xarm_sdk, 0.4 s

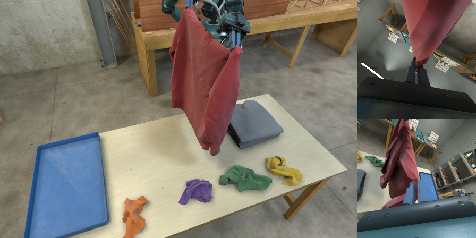R 392 162 1568, 64 60 -49, 71 -21 67, 7. L 543 628 1571, 58 66 -48, -81 45 -37, 7. Base. Camera 1155 1104 1938, -43 -57 -70, -80 60 0
right.set_servo_cartesian([391.8, 162.1, 1567.7, 126.0, -34.0, 110.9])
right.set_gripper_position(51)
left.set_servo_cartesian([542.8, 627.8, 1571.1, -142.7, 52.8, -87.8])
left.set_gripper_position(50)
base.move(0.0, 0.0, 0.0)

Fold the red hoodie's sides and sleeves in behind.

right.set_servo_cartesian([392.1, 161.3, 1570.7, 125.2, -34.3, 111.3])
right.set_gripper_position(52)
left.set_servo_cartesian([543.4, 628.6, 1574.0, -142.2, 53.4, -87.4])
left.set_gripper_position(41)
